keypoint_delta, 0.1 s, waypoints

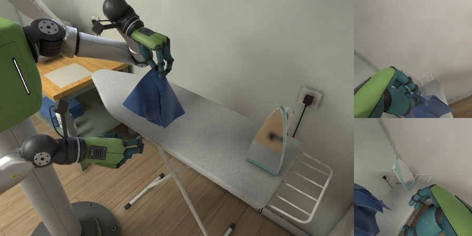R -131 485 503, 32 50 81, 93 0 -37, 42, tips 15 18 124, 23 75 126, 6 76 125, -10 41 66, -22 39 60. L -45 369 661, 28 94 -17, -79 33 51, 0, tips 14 -41 124, 24 -51 124, 2 -51 124, -10 -43 56, -22 -42 51. Camera 1590, 0 63 77, 100 0 0

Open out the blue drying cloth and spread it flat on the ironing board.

R500499501504501496496500500t500500500i500501500m500500500r500500500l501500500 L500500500496501502504498498t504470485i497511495m503512493r500500500l500500500
